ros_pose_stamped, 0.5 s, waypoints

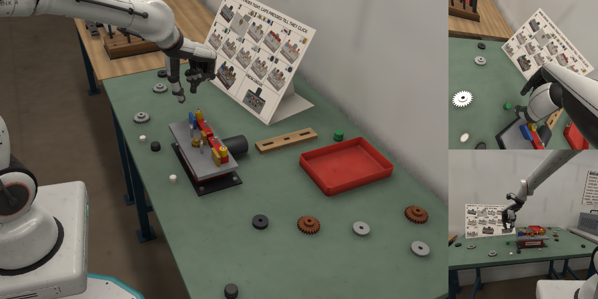R 484 341 125, 0 -1 -100, 71 70 -1, 18, tips 21 39 176, 22 95 178, 9 62 105, -14 57 94, -30 55 85. Base. Camera 358 -676 755, 17 75 -64, 98 -22 0
pose: {position: {x: 0.4842, y: 0.3414, z: 0.1247}, orientation: {x: 0.386, y: 0.923, z: -0.007, w: 0.000}}
gripper: {position: 0.0177}
thumb: {thumb_x: 0.0210, thumb_y: 0.0392, thumb_z: 0.1764}
index: {index_x: 0.0216, index_y: 0.0946, index_z: 0.1782}
middle: {middle_x: 0.0091, middle_y: 0.0618, middle_z: 0.1052}
ring: {ring_x: -0.0144, ring_y: 0.0572, ring_z: 0.0939}
little: {little_x: -0.0300, little_y: 0.0550, little_z: 0.0849}
base: {forward: 0.0000, left: 0.0000, turn_left: 0.000}

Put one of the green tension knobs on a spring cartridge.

pose: {position: {x: 0.4835, y: 0.3467, z: 0.1174}, orientation: {x: 0.381, y: 0.925, z: 0.000, w: -0.001}}
gripper: {position: 0.0179}
thumb: {thumb_x: 0.0209, thumb_y: 0.0393, thumb_z: 0.1764}
index: {index_x: 0.0214, index_y: 0.0940, index_z: 0.1780}
middle: {middle_x: 0.0089, middle_y: 0.0622, middle_z: 0.1047}
ring: {ring_x: -0.0144, ring_y: 0.0573, ring_z: 0.0932}
little: {little_x: -0.0297, little_y: 0.0550, little_z: 0.0848}
base: {forward: -0.0001, left: 0.0001, turn_left: 0.000}
